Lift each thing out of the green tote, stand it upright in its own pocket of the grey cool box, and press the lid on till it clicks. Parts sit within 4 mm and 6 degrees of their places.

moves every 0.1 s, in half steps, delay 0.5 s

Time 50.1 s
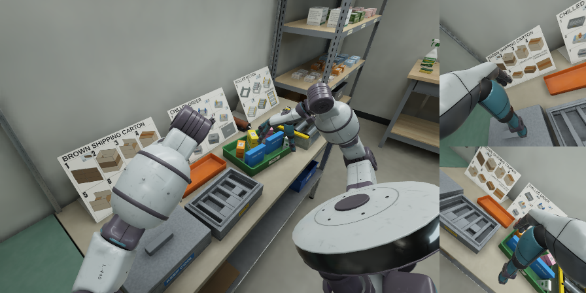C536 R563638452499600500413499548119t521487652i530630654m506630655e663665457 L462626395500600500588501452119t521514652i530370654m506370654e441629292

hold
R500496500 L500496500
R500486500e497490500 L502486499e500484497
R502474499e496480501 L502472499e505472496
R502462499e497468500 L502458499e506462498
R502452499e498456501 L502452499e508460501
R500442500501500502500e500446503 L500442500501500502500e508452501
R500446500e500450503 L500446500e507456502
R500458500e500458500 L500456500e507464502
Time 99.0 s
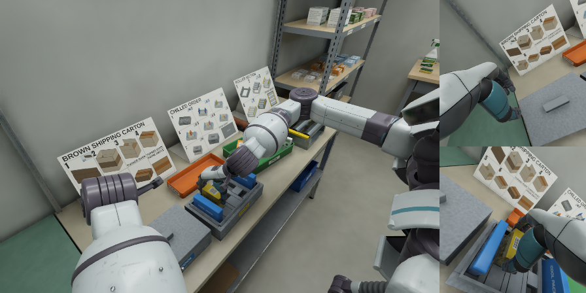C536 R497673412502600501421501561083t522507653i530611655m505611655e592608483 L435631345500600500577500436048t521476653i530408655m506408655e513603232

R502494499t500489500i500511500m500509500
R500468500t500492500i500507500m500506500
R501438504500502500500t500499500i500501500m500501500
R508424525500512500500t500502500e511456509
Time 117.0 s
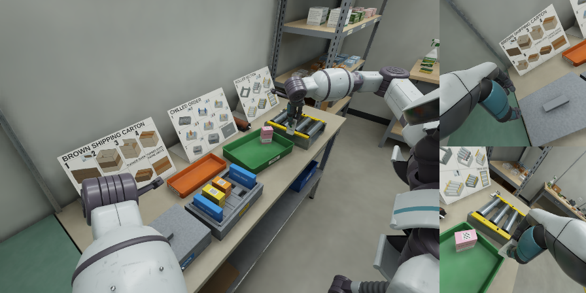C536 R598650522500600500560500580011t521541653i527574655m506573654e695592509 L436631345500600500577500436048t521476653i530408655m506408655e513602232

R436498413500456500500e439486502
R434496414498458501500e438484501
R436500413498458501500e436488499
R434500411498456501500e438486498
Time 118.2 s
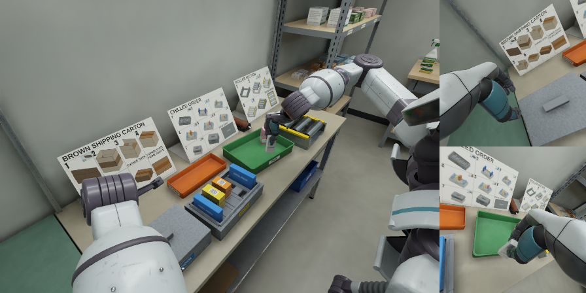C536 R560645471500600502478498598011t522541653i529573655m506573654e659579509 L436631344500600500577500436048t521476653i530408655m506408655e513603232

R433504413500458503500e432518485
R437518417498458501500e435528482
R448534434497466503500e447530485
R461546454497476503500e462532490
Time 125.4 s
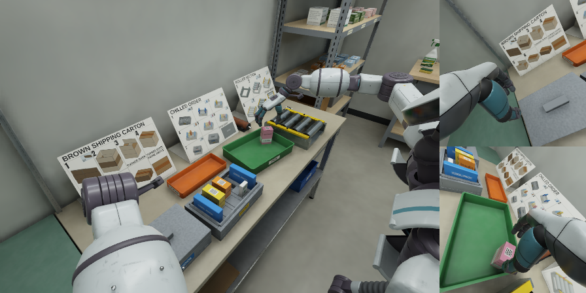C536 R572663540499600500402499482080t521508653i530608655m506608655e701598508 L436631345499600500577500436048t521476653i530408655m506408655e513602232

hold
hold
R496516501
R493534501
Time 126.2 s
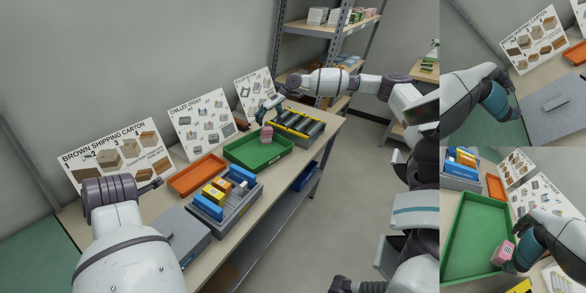C536 R572663541500600500402500481080t521507653i530608655m506608655e701598508 L436631345500600500577500436048t521476653i530408655m506408655e513602232

R500528500t500511500i500490500m500490500
R500514500t500511500i500490500m500489500
Rt500498500i500489500m500489500
Rt500498500i500499500m500500499
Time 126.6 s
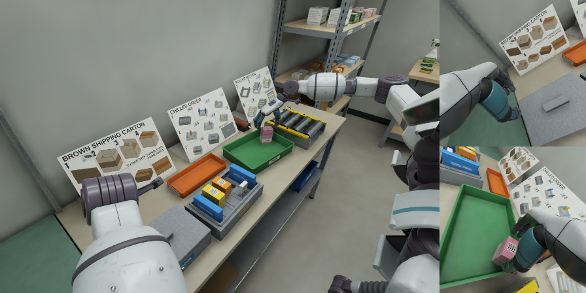C536 R571673541500600500402500481078t521509653i530607655m506607655e699600508 L436631345500600500577500436048t521476653i530408655m506408655e513603232

Rt501514499i500494499m500498499
Rt502532495i500487497m500496498
Rt503539491i499479495m500488497
Rt503535491i499478495
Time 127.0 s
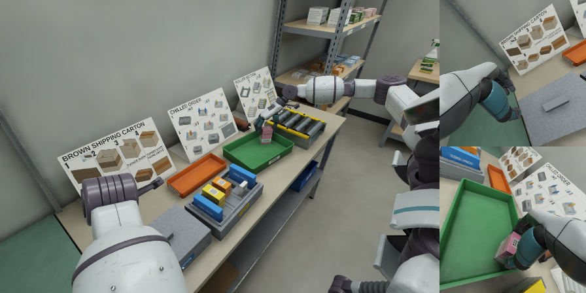C536 R571678541500600500402500481056t521519653i530596655m506596655e698601509 L436631345500600500577500436048t521476653i530408655m506408655e513602232

Rt503537490i499474494m500484496
hold
R500490500
R500476500
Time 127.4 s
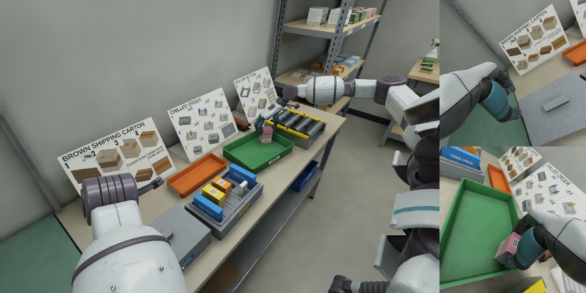C536 R571678541500600500402500481053t521521653i530595655m506595654e698601509 L436631345500600500577500436048t521476653i530408655m506408655e513602232

R498454501
R498434501
R499412498e504474499
R499400498e506470498
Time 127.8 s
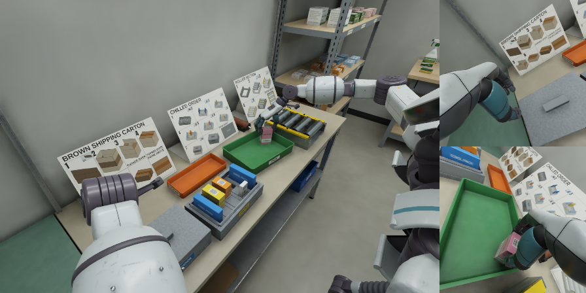C536 R571678541500600500402500481052t522522653i529594655m505594654e698601509 L436631345500600500577500436048t521476653i530408655m506408655e513602232

R499406498e502474499
R500426500
R498458501
hold
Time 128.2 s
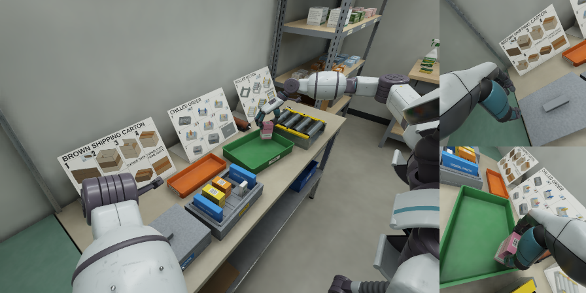C536 R571667542500600501402500481052t522522653i529594654m505594654e699599508 L436631345500600500577500436048t521476653i530408655m506408655e513602232

R500500500
hold
hold
hold
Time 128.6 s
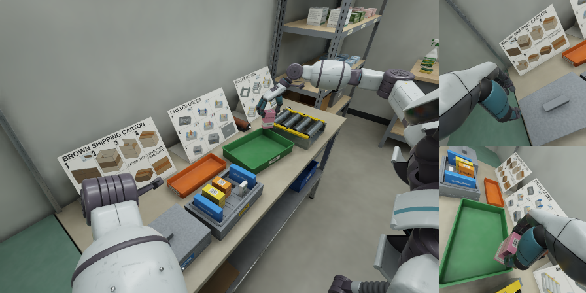C536 R571649541500600501402500481052t522522653i529594654m505594654e700594508 L436631344500600500577500436048t521476653i529408655m506408655e513602232

R484492475500506500500
R469484448500514500500
R455478423500518500500
R450478411500520500500e487482503
R445482405500522500500e480478504
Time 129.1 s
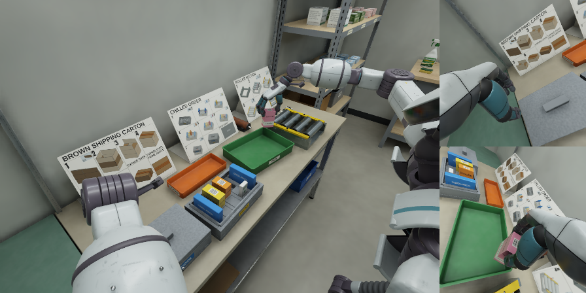C536 R571649541500600500402500481052t522522653i529594654m505594654e700594508 L436631345500600500577500436048t521476653i530408655m506408655e513602232

R446488407500522500500t501537490i501475494e471478503
R445496405500522500500e463478506
R445498405500522500500e456478507
R445498405500522500500e446480507
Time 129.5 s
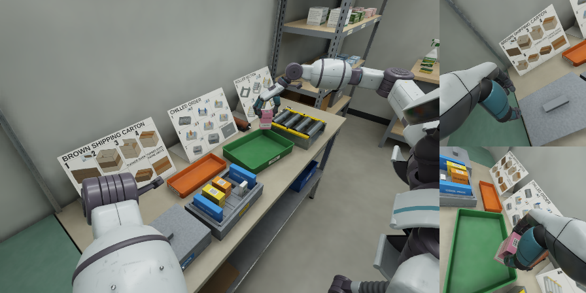C536 R564645529501600500400501491052t522522653i529594654m505594654e700593508 L436631345500600500577500436048t521476653i530408655m506408655e513602232

R445498405498522501500e441476505
R445498405498522501500
R445500405500522500500
R445498405501522502500e415474499
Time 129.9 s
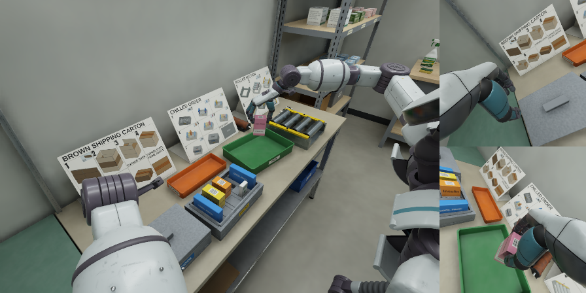C536 R553644509501600500400501508052t521522653i530594654m506594654e693588509 L436631345500600500577500436048t521476653i530408655m506408655e513602232

R445500405501522502500e405470494
R445498405500522500500e400474491
R446500404500522500500e392476485
R445500405500522500500e391476480
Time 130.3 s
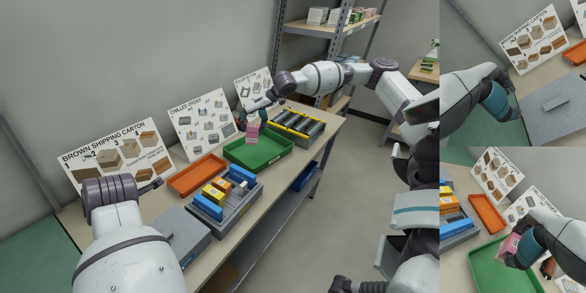C536 R541643489501600499403501524052t520522653i530594654m506594654e680583510 L436631345500600500577500436048t521476653i530408655m506408655e513602232

R445498405500522500500t504537490e386472471
R445506405500520500500e379482464
R449516410502520499500e387490463
R457528426500516500500e403498464
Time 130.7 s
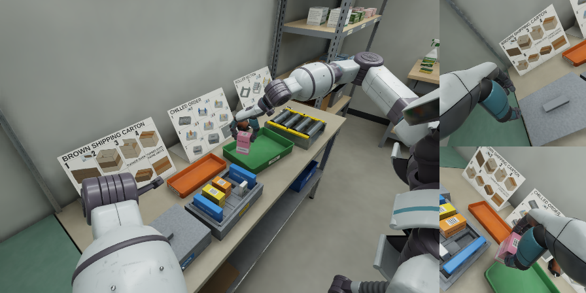C536 R529643469501600499408501540052t520522653i530594654m506594654e660577509 L436631345500600500577500436048t521476653i530408655m506408655e513602232

R470548447500512500500
R485562473
R498568491500502500500
R500558500e486528499
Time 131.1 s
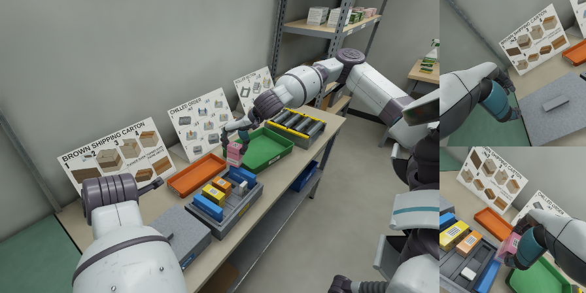C536 R518644449501600499416502554052t521521653i530594654m506594654e636573504 L436631345500600500577500436048t521476653i530408655m506408655e513603232

R500546500501500502500e493516501
R500526500
R502508499
hold
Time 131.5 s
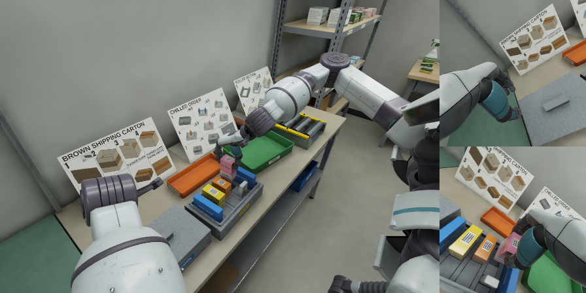C536 R512655439501600499420502560052t521521653i530594654m506594654e620576498 L435631344500600500577500436048t521476653i530408655m506408655e513602232

hold
hold
hold
hold
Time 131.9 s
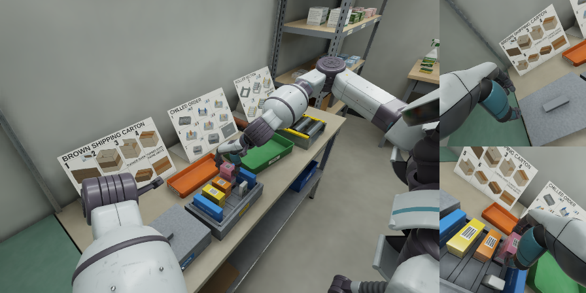C536 R512663439501600499420501560052t521521653i530594654m506594654e618580498 L436631345500600500577500436048t521476653i529408655m506408655e513603232

R501506502500502500500
R504512502502504499500
R504518502502504499500
R501518502
R500520500
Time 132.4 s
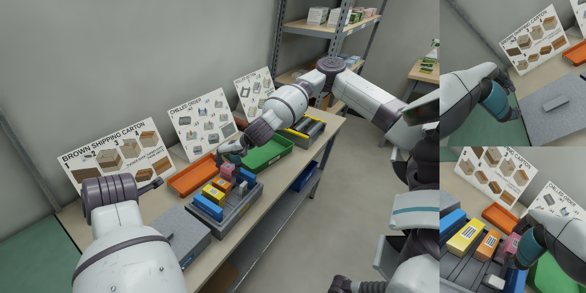C536 R512663439501600499420501560052t521521653i530594654m506594654e618580498 L436631345500600500577500436048t521476653i530408655m506408655e513603232

R500518500
hold
R500504500
hold
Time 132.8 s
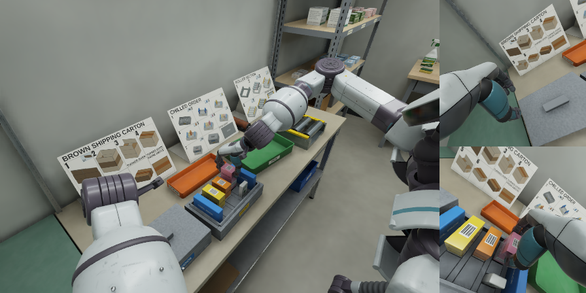C536 R513666439501600500422501562052t521521653i530594654m506594654e617581498 L436631345500600500577500436048t521476653i530408655m506408655e513603232

hold
hold
R500508500
R500518500
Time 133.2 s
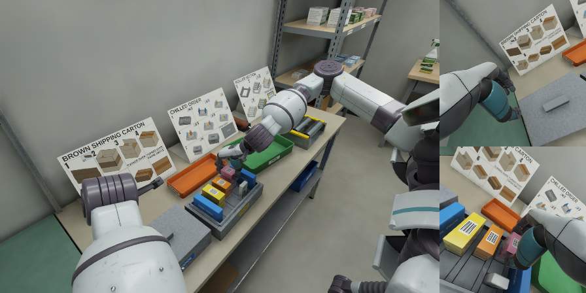C536 R513669439501600500422501562052t521521653i530594654m506594654e617584498 L436631345500600500577500436048t521476653i530408655m506408655e513603232

R500522500
R500520500t503529494i499481497m501489498e496506498
R500514500t501510499i500494499m500496499
R500506500t500499500i500501500m499500500
R502504499m500501500
hold
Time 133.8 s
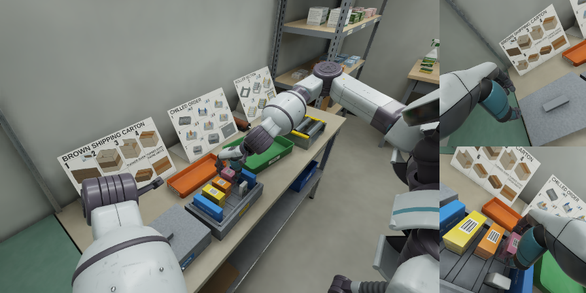C536 R513672439501600500422501562052t521521653i530594654m506594654e616585498 L436631345500600500577500436048t521476653i530408655m506408655e513603232

Rt500501500i500501500m500501500
Rt500498500i500502500m500502500
Rt500494500i500506500m500506500
R500494500t500490500i500510500m500510500
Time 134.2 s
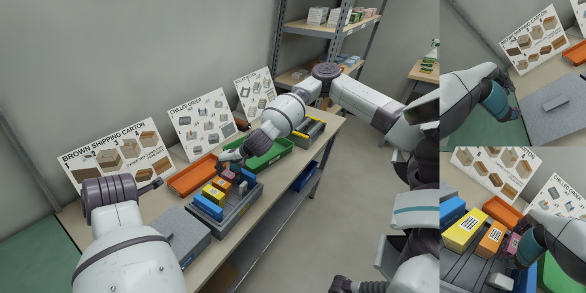C536 R513674439501600500422501562056t521519653i530596655m505596655e616586498 L436631345500600500577500436048t521476653i530408655m506408655e513602232

R500468500t500494500i500507500m500507500
R503438503t500498500i499502500m500502500e515464503
R519418513501490507500e551456517
R539416524503480513500e587462531
R565426542504474517500t500501500i500499500e625476541
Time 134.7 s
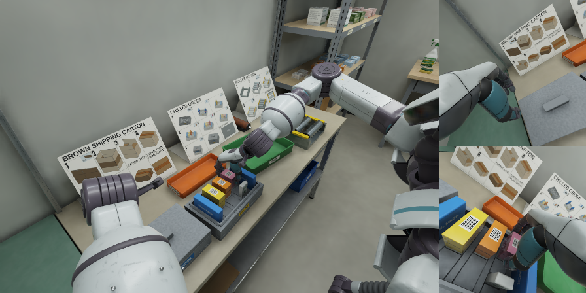C536 R513674439501600500422501562065t521515653i530601655m506601655e616586498 L436631345500600500577500436048t521476653i530408655m506408655e513602232

R582444553506470519500e657496547 L507502505
R590458559506468519500e677512543 L517516517500502500500
R589462561506468519500e681522529 L529530531
R586464558504468520500e686518514 L538544541
